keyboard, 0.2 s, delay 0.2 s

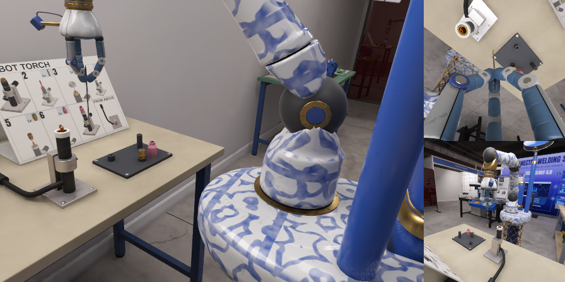R -295 164 750, 0 100 1, 32 -1 95, 0, tips 0 -6 146, 6 4 147, -8 5 146. Camera 450, 3 38 92, 100 -7 0

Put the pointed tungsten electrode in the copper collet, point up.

> a10 r8 s26
